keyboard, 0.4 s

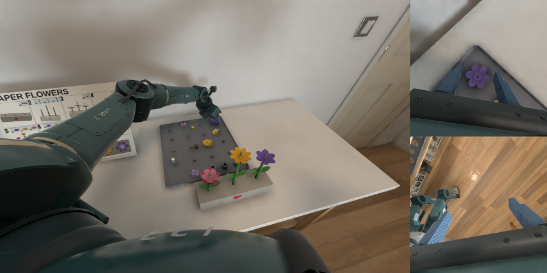R 575 209 -139, 0 100 0, 90 0 -44, 110. L 48 502 652, 35 86 36, 71 0 -70, 60. Base. Head 26 44. Camera 1357, 0 70 72, 100 0 0

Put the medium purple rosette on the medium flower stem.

L> f5
